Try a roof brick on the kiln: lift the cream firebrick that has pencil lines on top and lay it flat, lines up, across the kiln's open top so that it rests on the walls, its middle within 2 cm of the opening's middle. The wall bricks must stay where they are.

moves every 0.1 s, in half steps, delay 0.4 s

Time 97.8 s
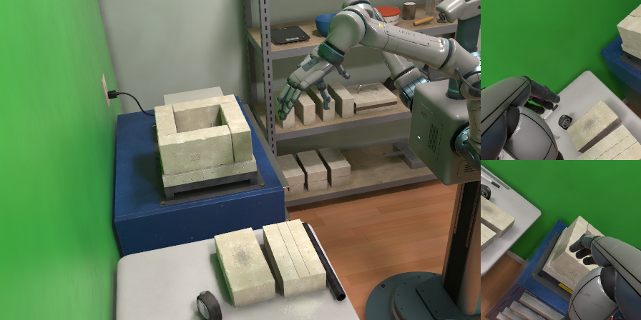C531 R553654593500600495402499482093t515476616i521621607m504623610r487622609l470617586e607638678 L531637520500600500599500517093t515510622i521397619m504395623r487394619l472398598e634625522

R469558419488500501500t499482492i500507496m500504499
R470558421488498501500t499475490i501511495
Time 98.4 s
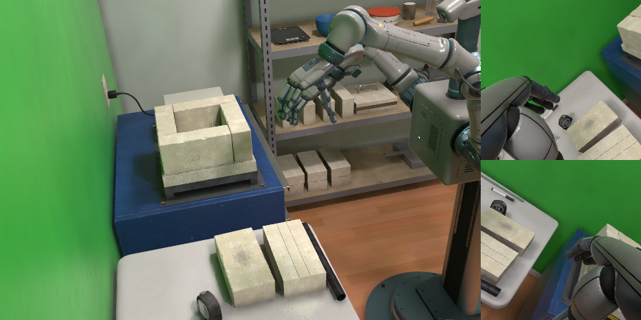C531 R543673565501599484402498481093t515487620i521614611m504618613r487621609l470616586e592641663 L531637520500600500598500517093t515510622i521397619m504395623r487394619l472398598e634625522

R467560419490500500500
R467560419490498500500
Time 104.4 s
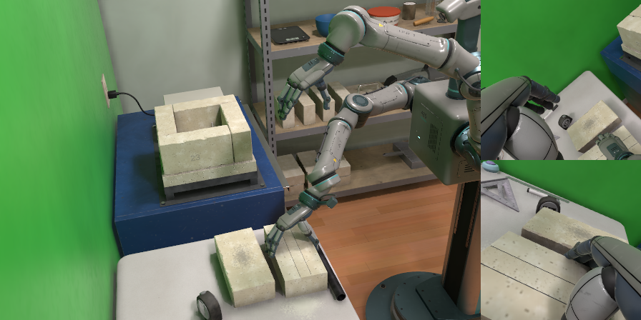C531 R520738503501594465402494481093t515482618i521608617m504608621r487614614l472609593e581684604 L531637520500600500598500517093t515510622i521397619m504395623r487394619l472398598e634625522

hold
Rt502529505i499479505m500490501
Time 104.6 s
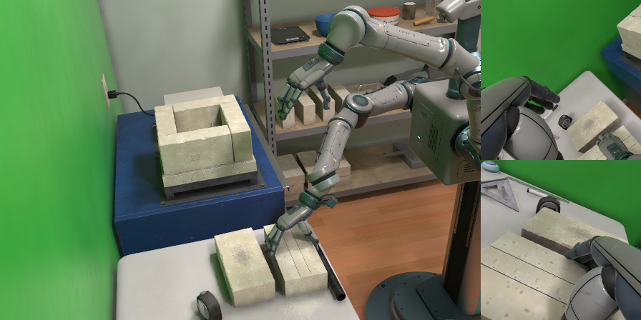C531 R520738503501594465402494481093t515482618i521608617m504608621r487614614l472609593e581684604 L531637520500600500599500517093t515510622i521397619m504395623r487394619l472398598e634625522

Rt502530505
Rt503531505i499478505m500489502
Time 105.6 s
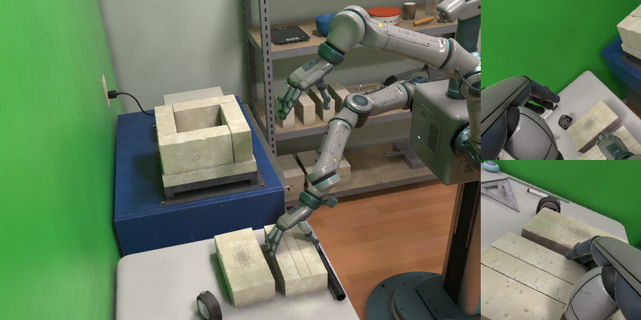C531 R520738503501594465402494480093t515482618i521608617m504607621r487612614l472609593e580684604 L531637520500600500598500517093t515510622i521397619m504395623r487394619l472398598e634625522

hold
Rt502542504r500497501l500496502
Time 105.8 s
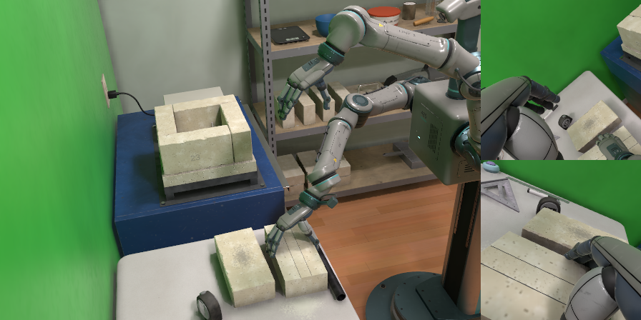C531 R520738503501594465402494481093t516482618i521607617m504607621r487612615l472609593e580684604 L531637520500600500599500517093t515510622i521397619m504395623r487394619l472398598e634625522

hold
hold
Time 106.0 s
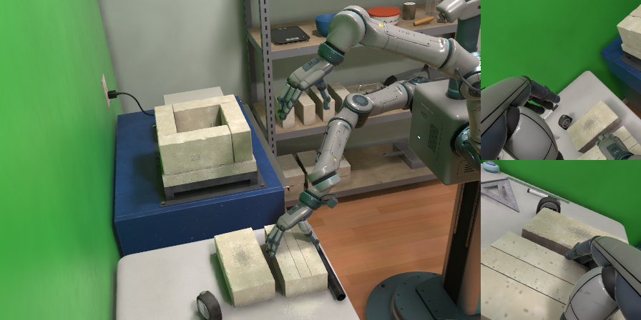C531 R520738503501594465402494481093t516482618i521607617m504607621r487612615l472608594e580684604 L531637520500600500599500517093t515510622i521397619m504395623r487394619l472398598e634625522

hold
R500492500
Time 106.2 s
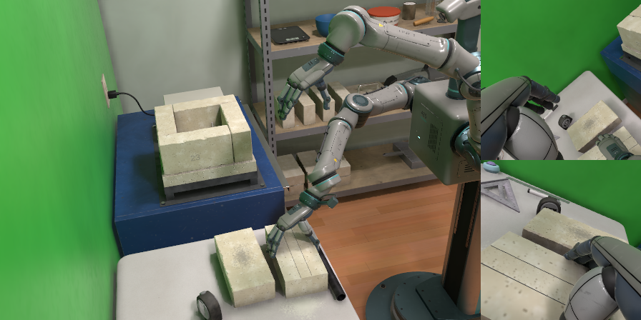C531 R520738503501594466402493480093t517482618i521607617m503606621r487611615l472606595e581684604 L531637520500600500598500517093t515510622i521397619m504395623r487394619l472398598e634625522

R500488500t500542504m501488501l500498502
R500482500
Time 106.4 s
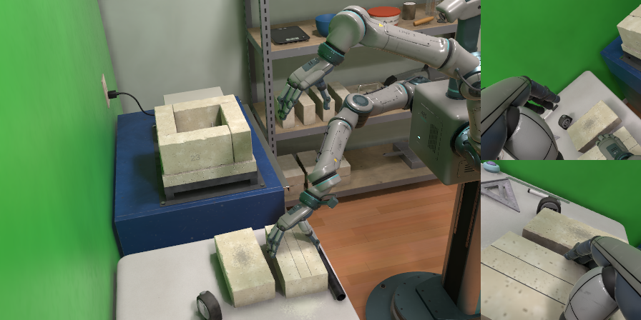C531 R520738503501594466402494480093t517482618i521607617m503606621r487611615l472606595e581684604 L531637520500600500599500517093t515510622i521397619m504395623r487394619l472398598e634625522

R500476502
R501466504t498541504
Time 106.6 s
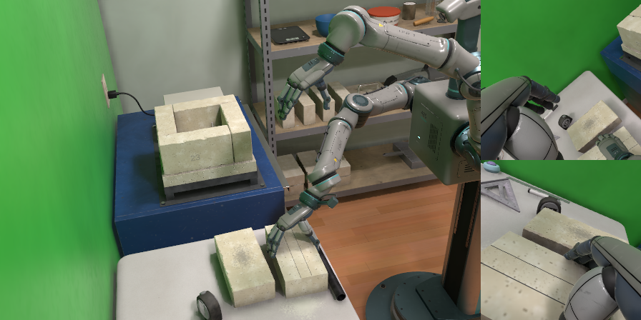C531 R520738503501594466402494480093t517482619i521607617m503606621r487611615l472606595e581684604 L531637520500600500599500517093t515510622i521397619m504395623r487394619l472398598e634625522

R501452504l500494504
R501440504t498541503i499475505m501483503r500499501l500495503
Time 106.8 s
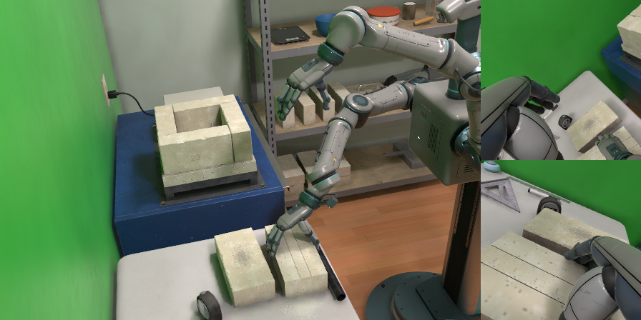C531 R520737502501594466402494480093t517482619i521607617m503606621r487611615l472606595e581684604 L531637520500600500598500517093t515510622i521397619m504395623r487394619l472398598e634625522

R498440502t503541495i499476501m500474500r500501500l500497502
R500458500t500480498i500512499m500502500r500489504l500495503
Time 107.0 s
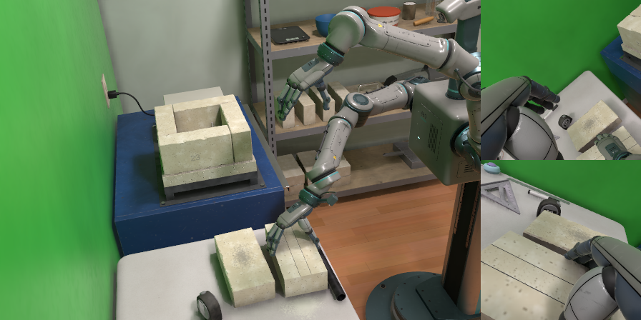C531 R520735502502594466402495480093t517483619i521608617m503607621r487611615l472607595e581683604 L531637520500600500599500517093t515510622i521397619m504395623r487394619l472398598e634625522

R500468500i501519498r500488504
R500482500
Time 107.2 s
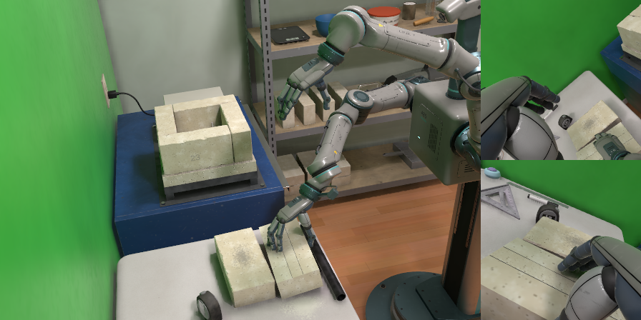C531 R521729503501594465402494480066t514511624i521584622m504598622r487610615l472603598e581681604 L531637520500600500599500517093t515510622i521397619m504395623r487394619l472398598e634625522

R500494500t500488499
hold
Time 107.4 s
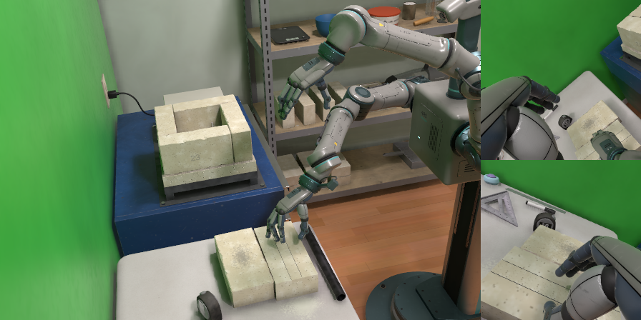C531 R520723503501594465402494481033t516531622i520573624m504584623r487610616l472601599e581678604 L531637520500600500599500517093t515510622i521397619m504395623r487394619l472398598e634625522

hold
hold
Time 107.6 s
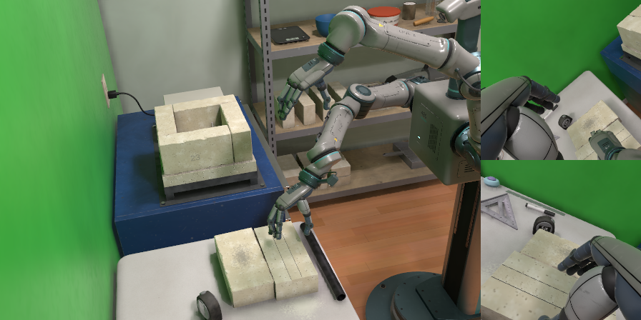C531 R520720503502594466402494481075t515504623i521592622m504595623r487600619l472597601e582676604 L531637520500600500599500517093t515510622i521397619m504395623r487394619l472398598e634625522

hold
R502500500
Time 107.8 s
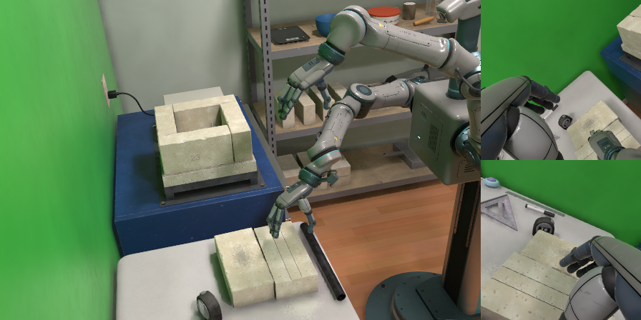C531 R520719503502594466402494481084t515498622i521596621m504597623r487598620l472597601e582676604 L531637520500600500599500517093t515510622i521397619m504395623r487394619l472398598e634625522

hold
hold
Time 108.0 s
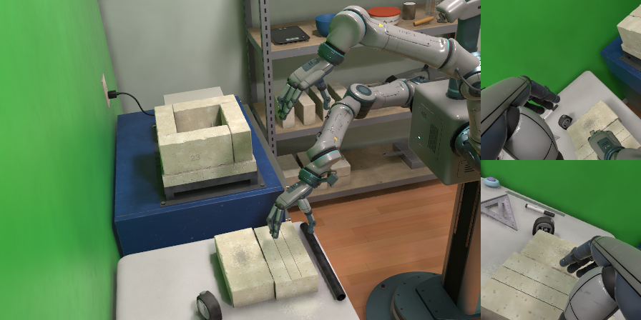C531 R520719503502594466402495481084t515497622i521596621m504597623r487598620l472597601e582676604 L531637520500600500598500517093t515510622i521397619m504395623r487394619l472398598e634625522

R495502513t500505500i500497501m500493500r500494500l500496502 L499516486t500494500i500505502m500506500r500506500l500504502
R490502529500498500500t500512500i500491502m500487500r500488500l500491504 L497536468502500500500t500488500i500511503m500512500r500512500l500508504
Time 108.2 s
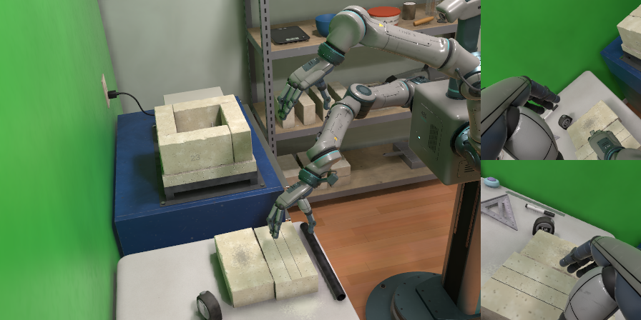C531 R520719503502594466402495481084t515497622i521596621m504597623r487598620l472597601e582676604 L531637520500600500598500517093t515510622i521397619m504395623r487394619l472398598e634625522

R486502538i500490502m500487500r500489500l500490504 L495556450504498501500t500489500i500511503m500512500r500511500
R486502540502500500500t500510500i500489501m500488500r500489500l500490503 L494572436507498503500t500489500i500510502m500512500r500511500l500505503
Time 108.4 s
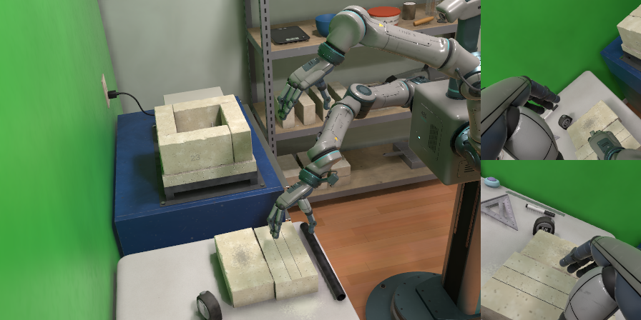C531 R521719503502594466402495481084t515497622i521596621m504597623r487598620l472597601e582676604 L531637520500600500599500517093t515510622i521397619m504395623r487394619l472398598e634625522

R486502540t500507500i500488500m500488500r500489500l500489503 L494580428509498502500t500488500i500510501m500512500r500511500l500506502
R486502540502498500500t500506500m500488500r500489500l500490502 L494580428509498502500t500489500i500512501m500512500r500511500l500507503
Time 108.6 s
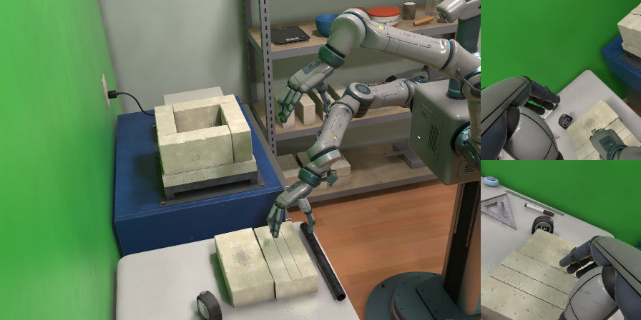C531 R520720505501594466402494480079t515500622i521595622m504593623r487595620l472595602e581675605 L531639518500600500599500517093t515506622i521399620m504398623r488398620l472401600e634625521

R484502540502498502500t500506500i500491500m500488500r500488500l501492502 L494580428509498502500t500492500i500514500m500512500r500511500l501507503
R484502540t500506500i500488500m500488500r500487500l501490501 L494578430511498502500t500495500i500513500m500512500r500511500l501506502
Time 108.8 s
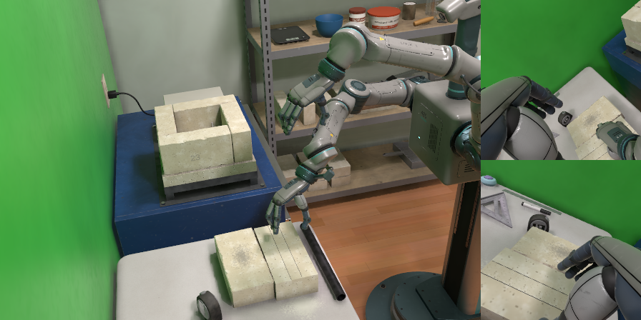C531 R518720509502594466402494480063t515508622i521587623m504584623r487587620l472588605e579674610 L530646512500600502598500518077t515499622i521407622m504407623r488406620l472406602e636626517

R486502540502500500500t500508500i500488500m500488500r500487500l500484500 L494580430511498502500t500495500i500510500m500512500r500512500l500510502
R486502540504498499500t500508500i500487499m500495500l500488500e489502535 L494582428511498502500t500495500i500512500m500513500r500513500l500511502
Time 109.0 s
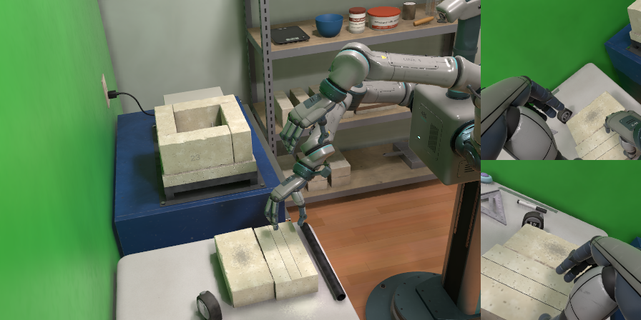C531 R517720513501594467402494480051t515512622i521580623m504577623r487580620l472581607e577673614 L530655504499600506598500519063t515492622i521414623m504414623r488413620l472409603e638627512

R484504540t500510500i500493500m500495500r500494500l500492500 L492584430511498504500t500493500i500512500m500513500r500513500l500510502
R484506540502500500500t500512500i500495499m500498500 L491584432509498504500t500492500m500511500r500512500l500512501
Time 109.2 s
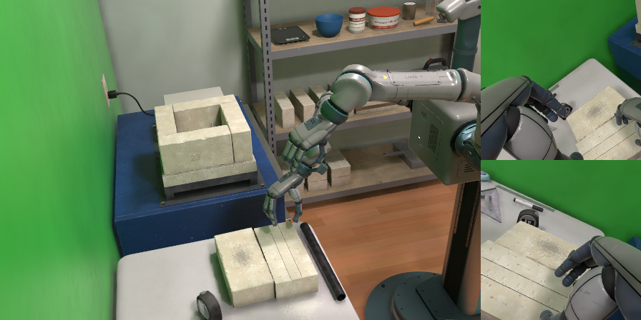C531 R515720518501594467402494479041t515516622i521575623m504569623r487573620l473576607e576672618 L529664496498600509598500519050t515487622i521422623m504422623r488420620l472414605e639630506

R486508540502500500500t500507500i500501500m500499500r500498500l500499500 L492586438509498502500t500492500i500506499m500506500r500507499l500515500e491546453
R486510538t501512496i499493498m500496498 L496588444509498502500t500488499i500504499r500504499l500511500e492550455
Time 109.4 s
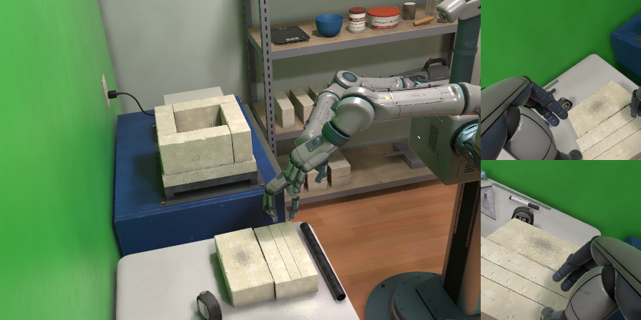C531 R514721522501595468402494479029t515520622i521566623m504562623r487564620l472566608e574672622 L528672489498599513598500520040t515484622i521429623m504430623r488428620l472420607e638633501

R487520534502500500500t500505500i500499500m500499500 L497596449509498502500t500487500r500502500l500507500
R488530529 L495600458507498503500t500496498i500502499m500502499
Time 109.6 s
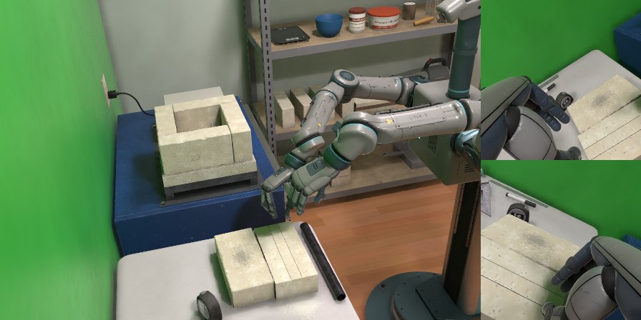C531 R512721527501595469403494478020t515526622i521561623m504560623r487561620l473562608e573672626 L527682481496598517598500520028t515480622i521437623m504438623r488436620l472426608e638638495

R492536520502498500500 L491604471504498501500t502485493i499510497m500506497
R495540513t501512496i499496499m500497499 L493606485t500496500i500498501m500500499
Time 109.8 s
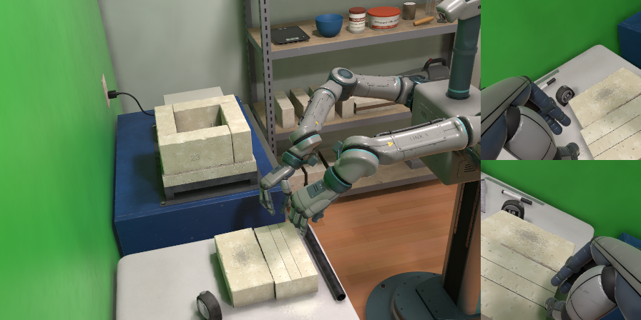C531 R511722530501595469403494478014t515531623i521560622m504559623r487560620l473561608e573672630 L527689476496598520598500521021t515476622i521439622m504442623r488440620l472433608e637643490

R499542504t500500499i499500500m500501500 L494606501t499500502m500498501
R502544500i500501500m500501500 L494602512t499503503i500496501
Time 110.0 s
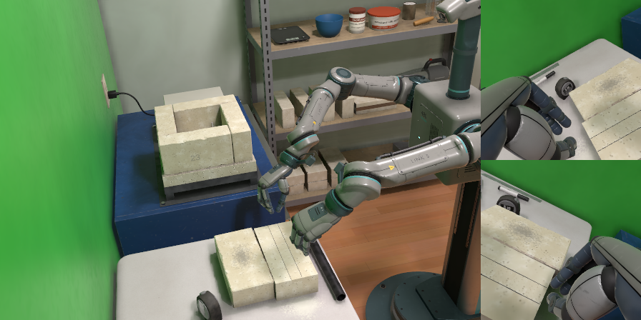C531 R509724535501595470403494478006t516537621i521558622m504558622r487560620l473561608e572672633 L526702470495597524598500522010t515467622i521442622m504442623r488442619l472439608e636648486

R501540496t499494502 L497588513t501489496i500508498m500503499
R499534496 L498572509t500499500i500499500m499500500
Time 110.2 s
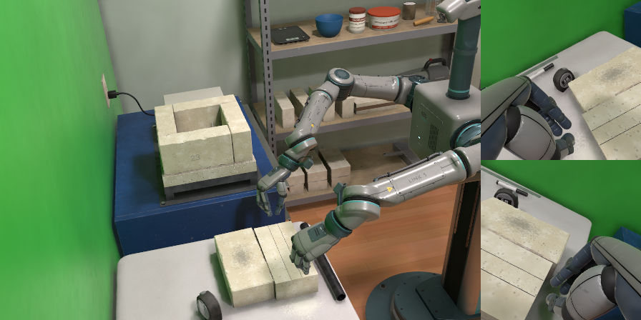C531 R509727537501596470403495478008t515536622i521559622m504558623r487560620l473561608e571674635 L525710467495597525598500522005t516464620i521445621m504444622r488442620l472440608e634653483

R500528498 L499554506t501490496i500504499m500503499
R502524498 L499538504t499505502i500497501m500498501
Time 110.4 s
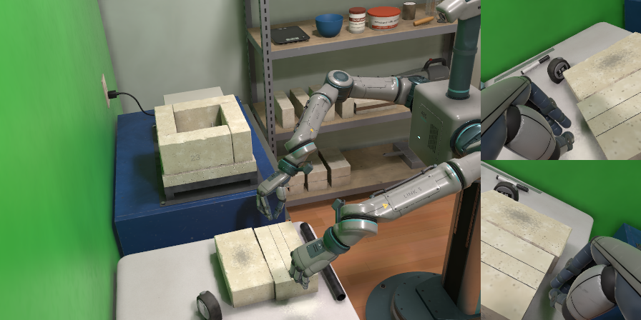C531 R508733537502596471403495478002t516541620i520557622m504558622r487560620l473561608e571676635 L524725468495597525598500522005t515463621i521442622m504443622r488442620l472440608e632657482

R503514493 L498520509
R503504487 L497506513
